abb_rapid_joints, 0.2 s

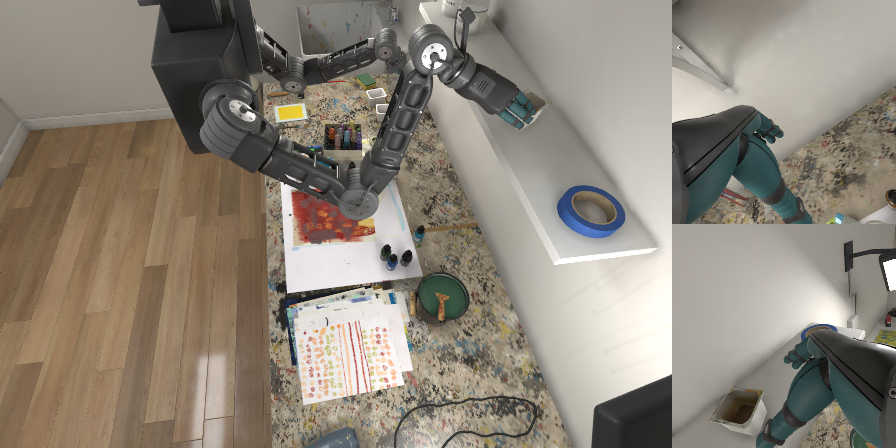R joints 51 17 -3 113 0 -107 78, 621 -319 650, 69 32 -65, 42 -91 0, 96, tips 16 -9 124, 21 103 125, 4 103 125, -13 102 122. L joints 30 14 -20 96 14 -83 17, 628 173 300, 1 -1 -100, -100 9 -1, 96, tips 15 12 123, 21 -106 124, 4 -106 125, -13 -107 122. Torso joints 538. Base. Camera 142 -871 1125, 11 55 -83, 98 -20 0
T_ROB_R: MoveAbsJ [51.4,17.0,-3.4,113.1,-0.4,-107.3,78.3], vmax, fine, tool0;
T_ROB_R: g_MoveTo 96.0;
T_ROB_R: Set_thumb [15.5,-9.2,124.0];
T_ROB_R: Set_index [20.8,102.5,125.3];
T_ROB_R: Set_middle [3.8,102.8,125.4];
T_ROB_R: Set_ring [-12.7,102.4,121.9];
T_ROB_L: MoveAbsJ [29.8,13.9,-19.7,95.8,13.8,-82.5,16.6], vmax, fine, tool0;
T_ROB_L: g_MoveTo 96.0;
T_ROB_L: Set_thumb [15.0,12.0,123.1];
T_ROB_L: Set_index [21.1,-105.6,124.2];
T_ROB_L: Set_middle [4.0,-106.2,125.3];
T_ROB_L: Set_ring [-12.6,-106.9,121.5];
Set_torso [537.7];
Set_base [0.0,0.0,0.0];

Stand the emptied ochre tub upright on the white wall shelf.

T_ROB_R: MoveAbsJ [52.1,17.5,-2.4,114.3,0.4,-109.4,77.4], vmax, fine, tool0;
T_ROB_R: Set_thumb [15.7,-8.8,123.4];
T_ROB_R: Set_index [20.7,101.8,125.9];
T_ROB_R: Set_middle [3.9,102.9,125.0];
T_ROB_R: Set_ring [-12.7,101.8,121.7];
Set_base [-0.1,0.0,0.0];
